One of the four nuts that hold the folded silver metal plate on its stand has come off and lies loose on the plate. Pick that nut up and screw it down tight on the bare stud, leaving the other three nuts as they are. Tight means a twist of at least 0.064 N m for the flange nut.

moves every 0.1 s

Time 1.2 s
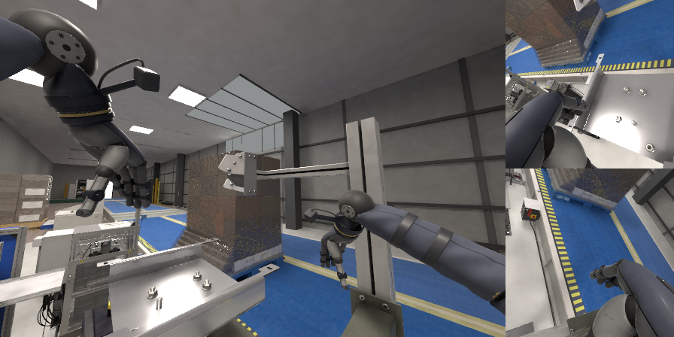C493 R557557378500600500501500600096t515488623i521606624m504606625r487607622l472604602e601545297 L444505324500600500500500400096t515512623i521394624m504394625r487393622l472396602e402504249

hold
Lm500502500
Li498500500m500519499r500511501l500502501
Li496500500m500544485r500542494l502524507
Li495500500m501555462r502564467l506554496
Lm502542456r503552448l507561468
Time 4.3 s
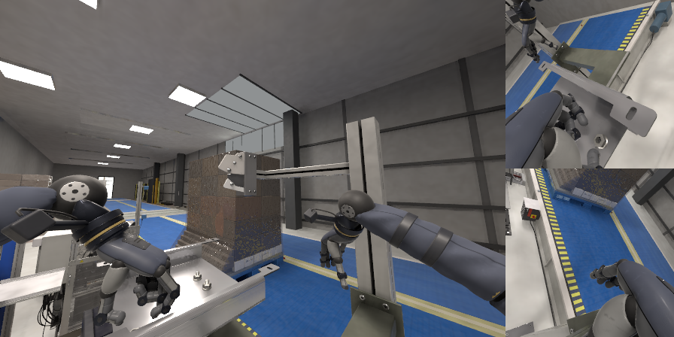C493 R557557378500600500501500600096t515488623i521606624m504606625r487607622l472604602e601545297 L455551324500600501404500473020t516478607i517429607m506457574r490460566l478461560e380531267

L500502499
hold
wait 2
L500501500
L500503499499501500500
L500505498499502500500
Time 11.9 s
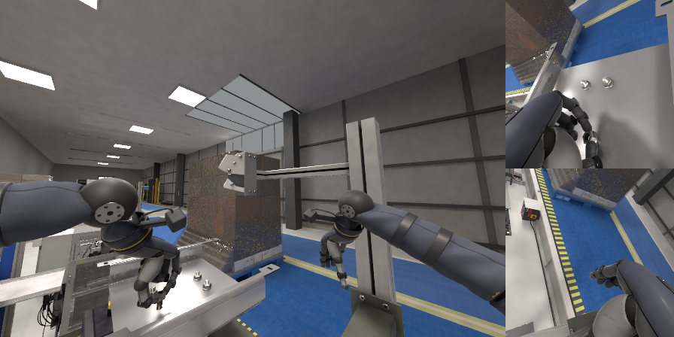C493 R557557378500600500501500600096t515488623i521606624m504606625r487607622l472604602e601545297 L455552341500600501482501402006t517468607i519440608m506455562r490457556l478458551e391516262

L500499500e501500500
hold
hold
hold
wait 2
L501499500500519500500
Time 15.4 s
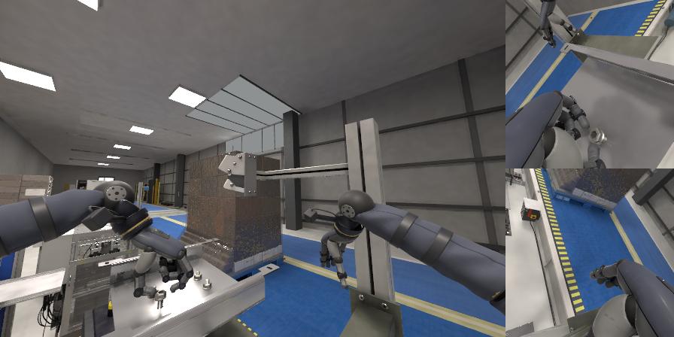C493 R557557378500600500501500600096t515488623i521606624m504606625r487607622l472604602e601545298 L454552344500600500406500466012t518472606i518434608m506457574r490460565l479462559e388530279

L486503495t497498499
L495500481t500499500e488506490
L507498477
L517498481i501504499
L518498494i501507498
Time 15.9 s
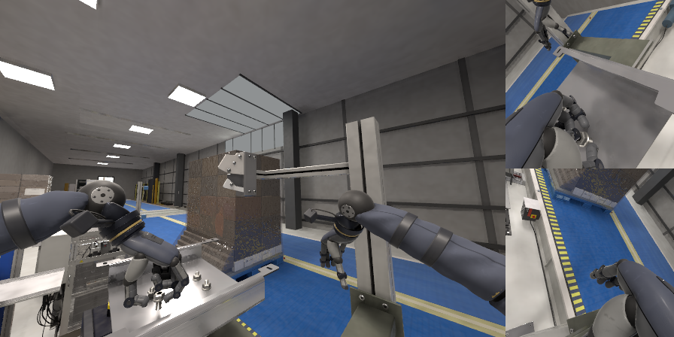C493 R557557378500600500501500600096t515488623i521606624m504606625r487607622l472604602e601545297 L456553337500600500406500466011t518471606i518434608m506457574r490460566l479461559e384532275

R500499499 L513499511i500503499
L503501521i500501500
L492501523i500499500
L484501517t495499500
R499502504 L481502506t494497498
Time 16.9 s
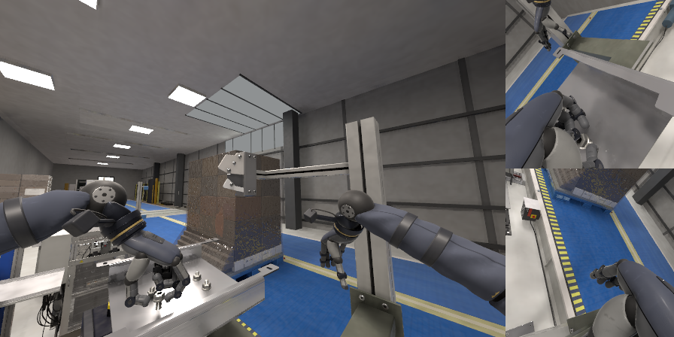C493 R557557378500600500501500600096t515488623i521606624m504606625r487607622l472604602e601545298 L456552337500600500406500466012t517472606i517434607m506457574r490460566l479461559e384531275

R500499500 L511500514i500502500
R500501503 L501501524
L490502523i500499500
L483503516t495497499
R500502504 L483503503t494496498
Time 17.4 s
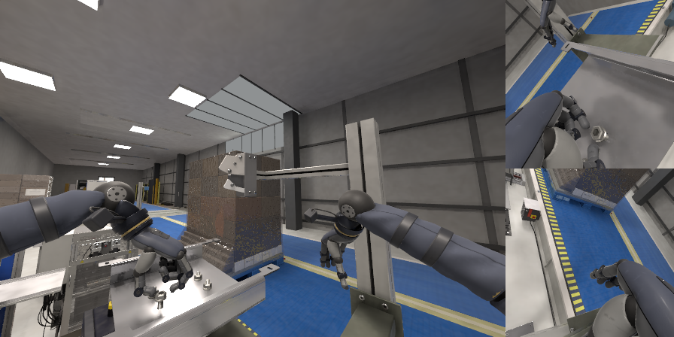C493 R557557378500600500501500600096t515488623i521606624m504606625r487607622l472604602e601545297 L453553344500600500406500466012t518472607i518434608m506457574r490460566l479461559e388531279

L489501488
L500499478t499500500
L511498479i500501500
L518499487
R500499498 L516500502i500504499
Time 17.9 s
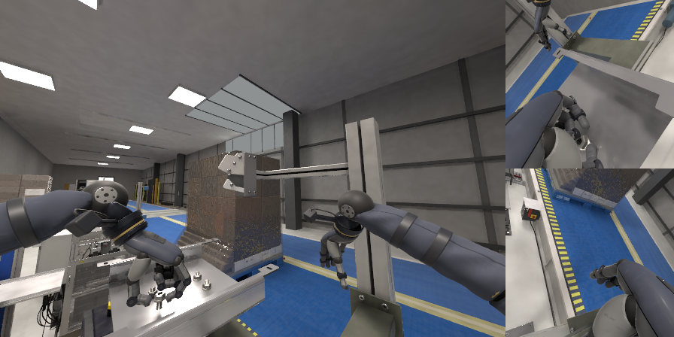C493 R557557378500600500501500600096t515488623i521606624m504606625r487607622l472604602e601545298 L457553338500600500406500466011t517472606i518434608m506457574r490460566l479461559e385531276

L509501518i500501500
L498501523
L487502520
L482503513t494497498
R500502504 L484503499t496497498
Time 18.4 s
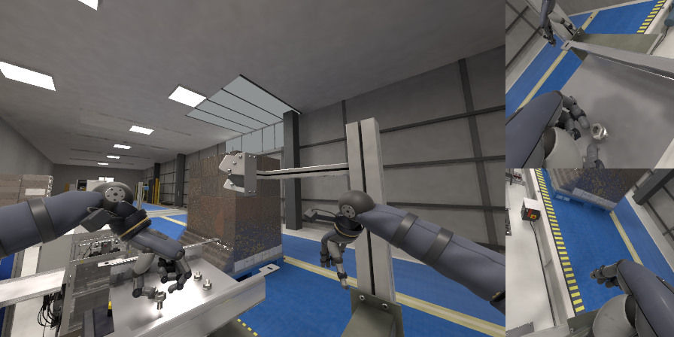C493 R557557378500600500501500600096t515488623i521606624m504606625r487607622l472604602e601545297 L453553344500600500406500466011t518472606i518435608m506457574r490460566l479461559e388531278

L492500484t499499500e487507489
L503498475
L512499478
R500498496 L517499490t501500500
R500499499 L515499507
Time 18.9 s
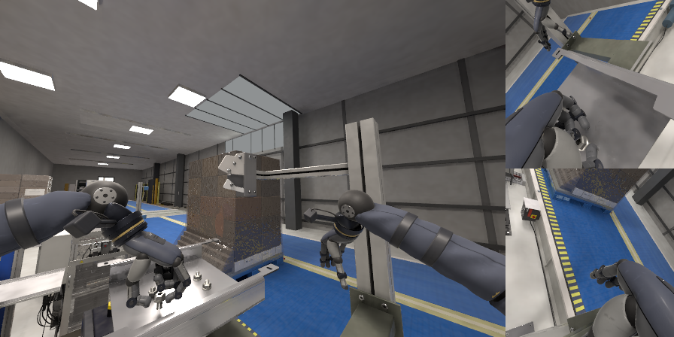C493 R557557378500600500500500600096t515488623i521606624m504606625r487607622l472604602e601545298 L457553338500600501406500466011t517472607i517434608m506457574r490460566l479461559e385532276

L508500521
L497501524
L487502519
L485503515
R499502503 L492502508t496496499
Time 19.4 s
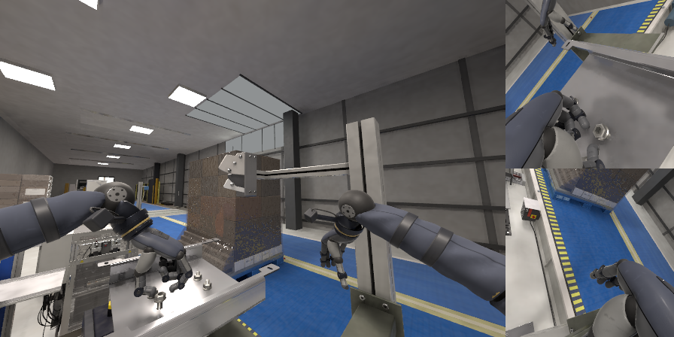C493 R557557378500600500501500600096t515488623i521606624m504606625r487607622l472604602e602545297 L453553345500600500406500466011t518472607i517435608m506457574r490460566l479461559e388531279

Lt499499500
hold
R501498497
L497499493
L492500488
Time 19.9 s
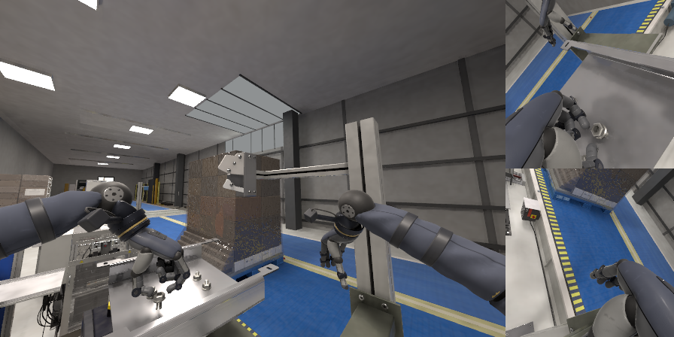C493 R557557378500600500501500600096t515488623i521606624m504606625r487607622l472604602e601545297 L452553344500600500406500466011t517471607i517435608m506457574r490460566l479461559e387532279

L495501482
L506500479
L515501482
L518499495i501505499
L513499510i500501500
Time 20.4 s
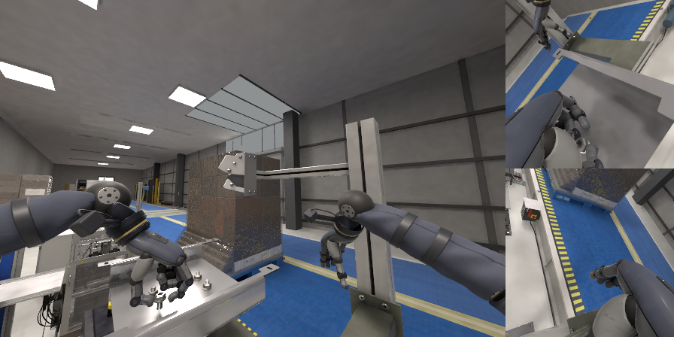C493 R557557378500600500500500600096t515488623i521606624m504606625r487607622l472604602e601545298 L458553339500600500406500466011t517471607i518435608m506457574r490460566l479461559e386531276

L503501521
L492502522
L482503517t495498499
L481504507t494496498
R499502504 L488503491t497498499
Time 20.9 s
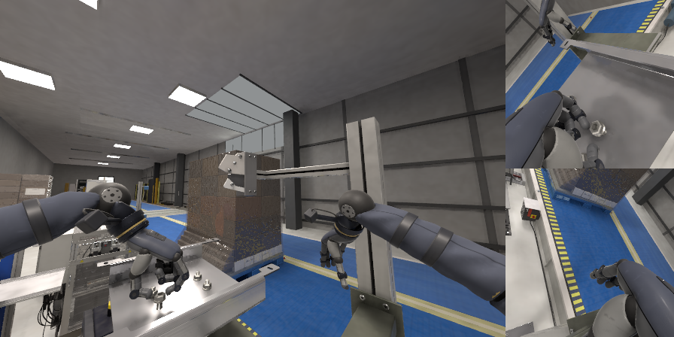C493 R557557378500600500501500600096t515488623i521606624m504606625r487607622l472604602e602545296 L452554343500600500406500466011t518472606i517435608m506457574r490460566l479461559e387532277

L499500479t499500500
L512497476
L518498484i501504498
L517499501i501504498
R500500501 L509501517i500501500
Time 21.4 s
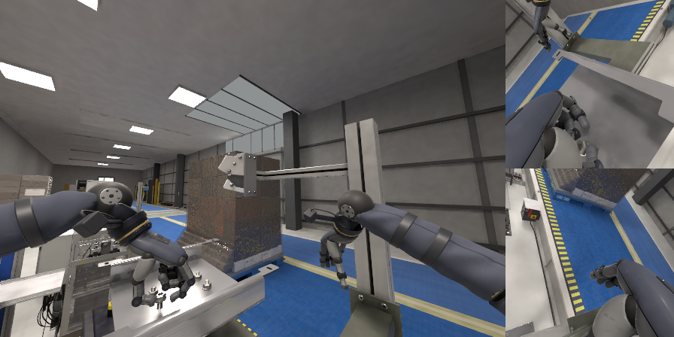C493 R557557378500600501500499600096t515488623i521606624m504606625r487607622l472604602e601545298 L458553339500600501406500466011t517472607i518435607m506457574r490460566l479461559e386531277

L497502525
L487502520
L480503513t494497499
R499502504 L484503500t494496498
L493501483t499499499e487507489
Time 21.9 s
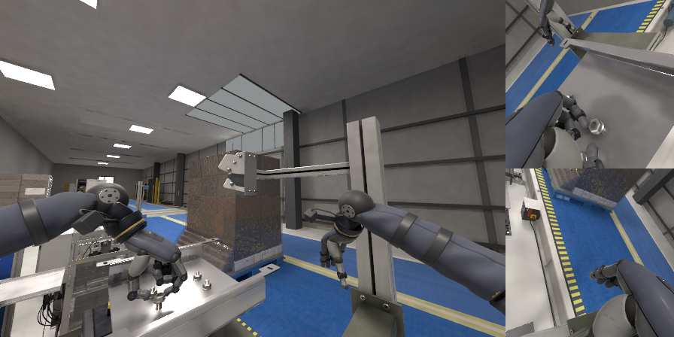C493 R557558378500600500501500600096t515488623i521606624m504606625r487607622l472604602e601545296 L452554342500600500406500466011t517471606i517435608m506457574r490460566l479461559e386532276

L504499476
L515498479
L517499491i501505498
R500499498 L515500508
L506501521
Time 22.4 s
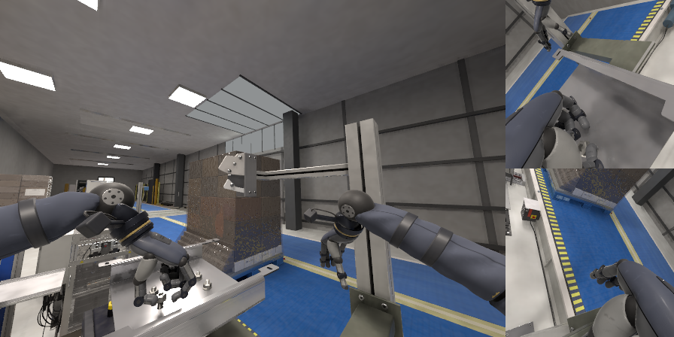C493 R557557378500600500500500600096t515488623i521606624m504606625r487607622l472604602e601545298 L458553340500600500406500466011t518472606i518435608m506457574r490460566l479461559e386531278

L494502524
L485502518
L479502509t494497499
R498502505 L485502495t495496499
L496499481t499499500
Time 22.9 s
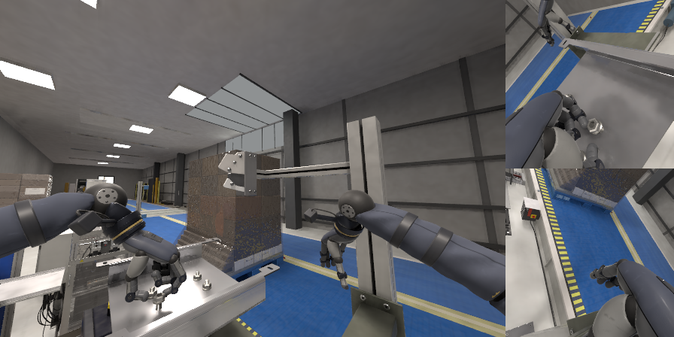C493 R557558378500600500501500600096t515488623i521606624m504606625r487607622l472604602e602545296 L452554341500600500406500466011t517471606i517434608m506457574r490460566l479461559e386532275

L509497477
L518497482
R501498495 L517498496
L511500514
L501501523
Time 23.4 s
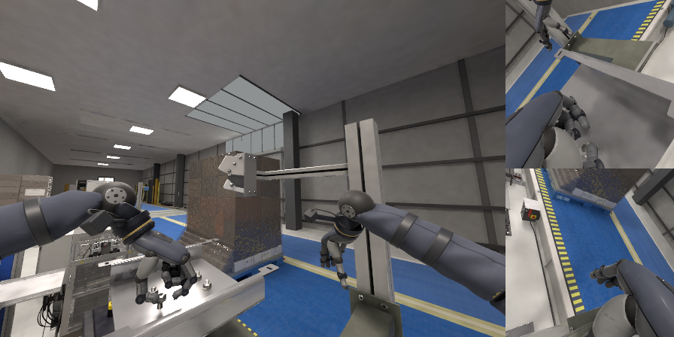C493 R557557378500600501500499600096t515488623i521606624m504606625r487607622l472604602e601545298 L458553341500600500406500467012t521473607i518435608m506457574r490460566l479461559e387530278

L490501522
L483502515t495498499
R499502504 L481503504t491496498
L489503490
L501500480t499500500
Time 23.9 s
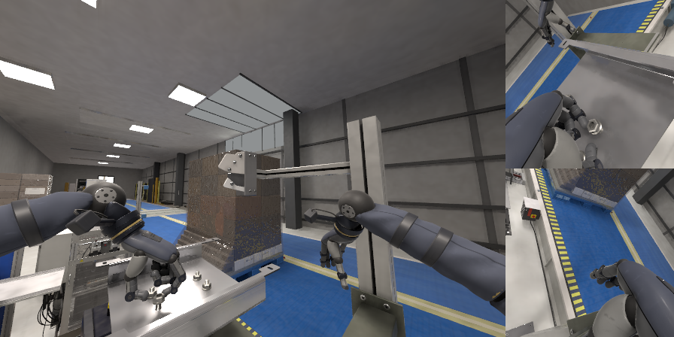C493 R557558378500600500501500600096t515488623i521606624m504606625r487607622l472604602e602545296 L452553341501600500406501466011t516471606i517432608m506457574r490460566l479461559e385532275

L512498480
R501497495 L518499487
L515499502
L506501518
L495502523
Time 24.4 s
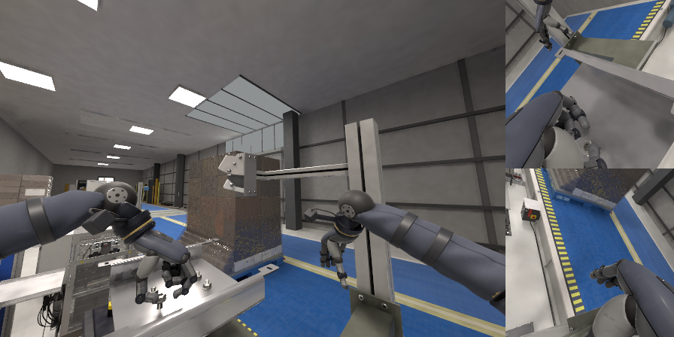C493 R557557378500600500501500600096t515488623i521606624m504606625r487607622l472604602e601545298 L458553341500600500406500467012t521473607i518435608m506457574r490460566l479461559e387530278

L485503520
L484504517t494498499
R500502504 L492502509t497498499
Lt499499500
hold
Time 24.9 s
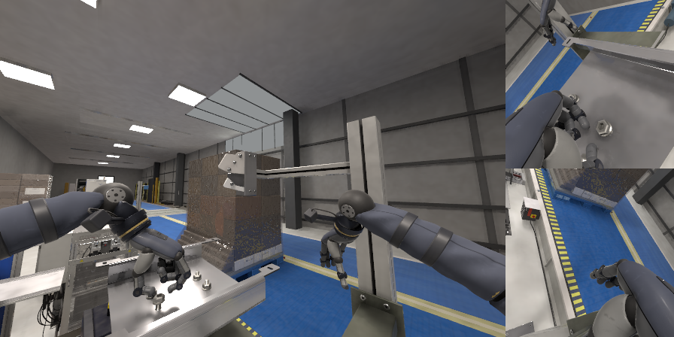C493 R557557378500600500501500600096t515488623i521606624m504606625r487607622l472604602e601545296 L453554345500600500406500467011t517471606i518435608m506457574r490460566l479461559e388531278

hold
L500500499
L499501500
L495502493
L494501484e487507490
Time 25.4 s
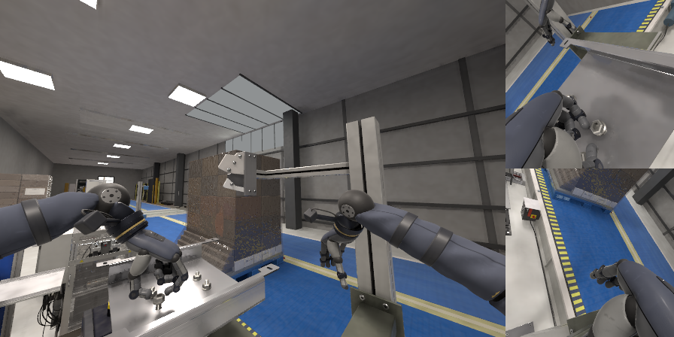C493 R557557378500600500501500600096t515488623i521606624m504606625r487607622l472604602e601545297 L452554343500600500406500466011t517471607i518435608m506457574r490460566l479461559e386532277

L501500478e489505490
L511500479i500501500
L516500488
L516499502i501503499
L509500516
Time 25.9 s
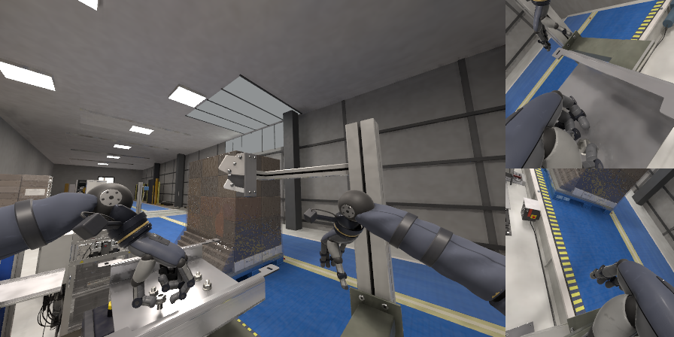C493 R557557378500600500501500600096t515488623i521606624m504606625r487607622l472604602e601545298 L458554339500600500406500466011t517471607i518435608m506457574r490460566l479461559e386531277

L499501523i500500499
L488502519
L481503513t494497498i499499500
L485503499t495497498
R500501502 L493501484t499499499
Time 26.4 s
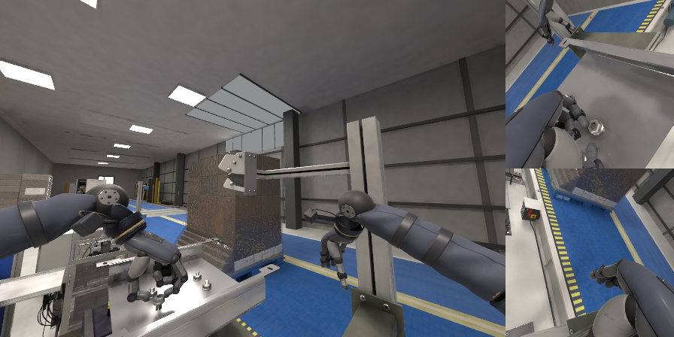C493 R557558378500600500501500600096t515488623i521606624m504606625r487607622l472604602e602545296 L452554341500600500406500466011t517471606i517434608m506457574r490460566l479461559e386532276

L505498477
L515498478
R500498496 L518499492t501501501i501505499
L514499510
L503501522i500501500
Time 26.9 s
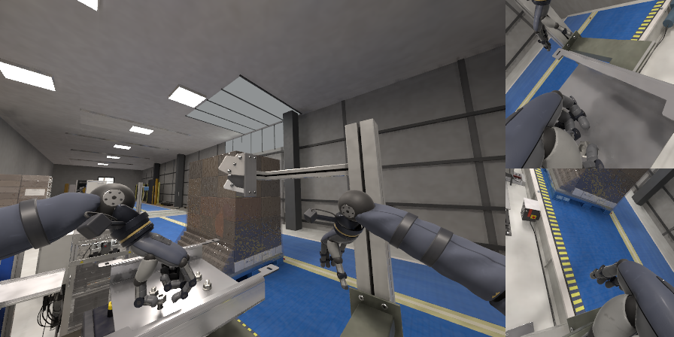C493 R557557378500600501500499600096t515488623i521606624m504606625r487607622l472604602e601545298 L458554340500600500406500466012t519472607i518435608m506457574r490460566l479461559e386531277

L493503524
L484503516t495498499
L480503507t491496498
R499502504 L488503493t496497498
L499500480t499499500
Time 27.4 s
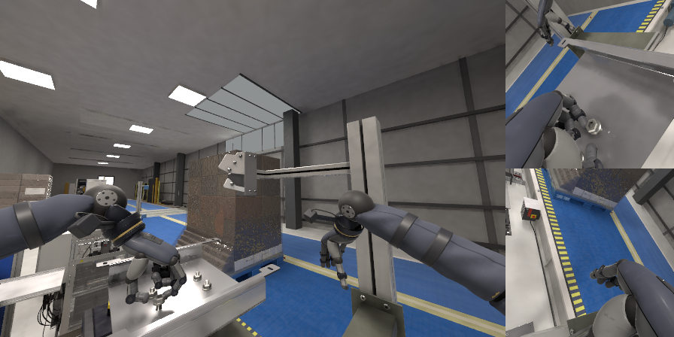C493 R557558378500600500501500600096t515488623i521606624m504606625r487607622l472604602e602545296 L452555341501600500406501466011t517471606i517433608m506457574r490460566l479461559e385532275

L510498479
L517499484t501501501
R500498496 L516498499t501501500i501503499
L510499515i500501500
L499501523
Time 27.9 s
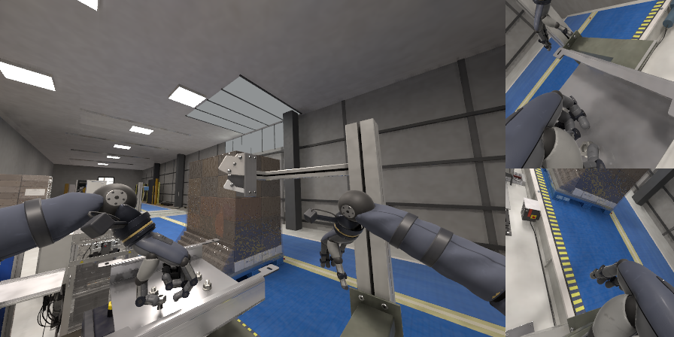C493 R557557378500600500500500600096t515488623i521606624m504606625r487607622l472604602e601545298 L458554341500600500406500467013t521473607i518435608m506457574r490460566l479461559e387530278

L489502521
L482503513t495498500e496509502
R499502504 L482503502t493496499
L491502488t497498499
L502500478t498500500
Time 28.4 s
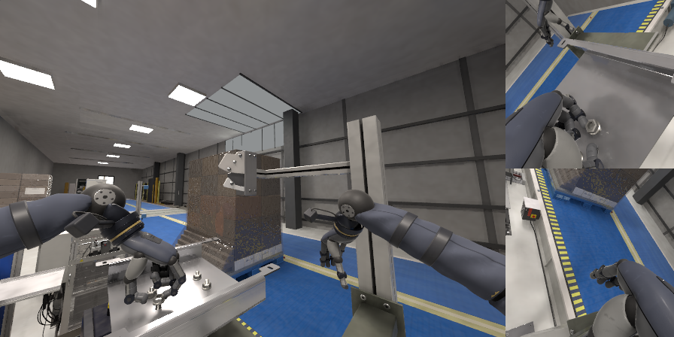C493 R557557378500600500501500600096t515488623i521606624m504606625r487607622l472604602e601545296 L452554340501600500406501466012t517471606i517432609m506457574r490460566l479461559e385533275

L513499479
R501497495 L518499488t501501500
L514499506
L507501520
L496502524
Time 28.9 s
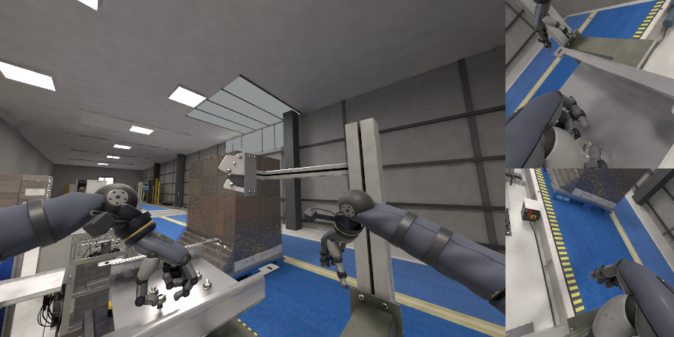C493 R557557378500600500501500600096t515488623i521606624m504606625r487607622l472604602e601545298 L458554341500600500406500467014t524475607i517435608m506457574r490460566l479461559e387531279

R500502503 L486502520
L482503509t492495499
L485503494t495496499
L495500481t499499500
L506498476
